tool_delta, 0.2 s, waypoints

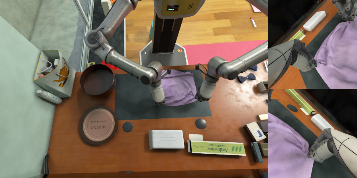R 96 839 242, 0 100 0, 21 0 -98, 0, tips 17 39 134, 18 55 135, 7 47 72, -11 44 63. L 328 840 260, 0 100 0, 29 0 96, 0, tips 17 -44 134, 19 -53 135, 7 -49 68, -11 -47 60. Camera 856, -6 93 36, 100 7 0

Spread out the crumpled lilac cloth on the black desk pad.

R502492473501500499500t506542477i510459473m500501496r500500498 L502507472500500500501t505459476i509541472m500500500r500501500
